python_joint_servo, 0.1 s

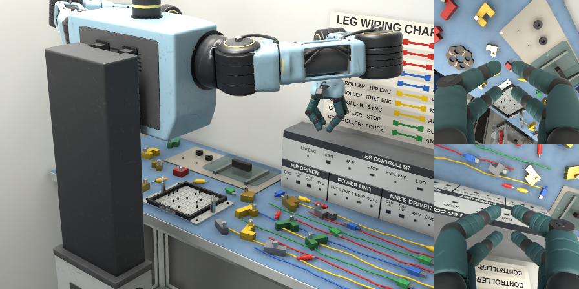R joints 98 50 -103 104 -90 79 127, 490 -202 254, 8 2 -100, -28 96 0, 10, tips 19 -13 130, 19 13 130, -19 13 130, -19 -13 130. L joints 99 67 -104 100 -85 84 -10, 469 336 253, -3 -3 -100, 75 -66 0, 11, tips 19 13 130, 19 -14 129, -19 -14 129, -19 13 129. Torso joints 854. Base. Camera -854 -944 787, 72 59 -37, 64 -77 1
right.servo_j([1.711, 0.880, -1.791, 1.814, -1.563, 1.377, 2.220])
right.gripper.move(0.010)
right.move_thumb(0.019, -0.013, 0.130)
right.move_index(0.019, 0.013, 0.130)
right.move_middle(-0.019, 0.013, 0.130)
right.move_ring(-0.019, -0.013, 0.130)
left.servo_j([1.731, 1.177, -1.817, 1.746, -1.488, 1.470, -0.171])
left.gripper.move(0.011)
left.move_thumb(0.019, 0.013, 0.130)
left.move_index(0.019, -0.014, 0.129)
left.move_middle(-0.019, -0.014, 0.129)
left.move_ring(-0.019, 0.013, 0.129)
torso.move(0.854)
base.move(0.000, 0.000, 0.000)

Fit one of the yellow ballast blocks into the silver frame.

right.servo_j([1.622, 0.880, -1.866, 1.811, -1.657, 1.233, 2.191])
right.gripper.move(0.015)
right.move_thumb(0.019, -0.016, 0.131)
right.move_index(0.019, 0.016, 0.131)
right.move_middle(-0.019, 0.016, 0.131)
right.move_ring(-0.019, -0.016, 0.131)
left.servo_j([1.626, 1.228, -1.867, 1.726, -1.549, 1.330, -0.089])
left.gripper.move(0.014)
left.move_thumb(0.019, 0.016, 0.131)
left.move_index(0.019, -0.016, 0.131)
left.move_middle(-0.019, -0.016, 0.131)
left.move_ring(-0.019, 0.016, 0.131)
torso.move(0.852)
